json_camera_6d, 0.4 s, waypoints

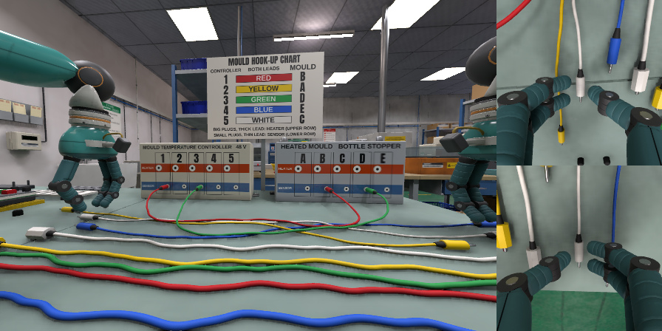R 387 78 255, 5 100 6, -2 -6 100, 18, tips 0 -18 145, 12 17 147, -12 17 146. L -316 73 333, -5 100 6, -21 4 -98, 19, tips 0 18 146, 12 -17 146, -12 -17 147. Base. Camera 127, 0 -100 -5
{"right": {"position": [0.387, 0.078, 0.255], "rotation": [-0.999, 0.050, -0.014, -0.017, -0.056, 0.998], "gripper": 0.018, "thumb": [0.000, -0.018, 0.145], "index": [0.012, 0.017, 0.147], "middle": [-0.012, 0.017, 0.146]}, "left": {"position": [-0.316, 0.073, 0.333], "rotation": [0.976, 0.062, -0.208, -0.211, 0.045, -0.976], "gripper": 0.019, "thumb": [0.000, 0.018, 0.146], "index": [0.012, -0.017, 0.146], "middle": [-0.012, -0.017, 0.147]}, "base": [0.000, 0.000, 0.000]}

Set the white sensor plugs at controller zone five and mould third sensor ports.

{"right": {"position": [0.387, 0.097, 0.256], "rotation": [-0.998, 0.051, -0.028, -0.031, -0.049, 0.998], "gripper": 0.018, "thumb": [0.000, -0.019, 0.145], "index": [0.012, 0.017, 0.147], "middle": [-0.012, 0.017, 0.147]}, "left": {"position": [-0.317, 0.092, 0.332], "rotation": [0.979, 0.062, -0.196, -0.200, 0.053, -0.978], "gripper": 0.019, "thumb": [0.000, 0.018, 0.145], "index": [0.012, -0.017, 0.146], "middle": [-0.012, -0.017, 0.147]}, "base": [0.000, 0.000, 0.000]}
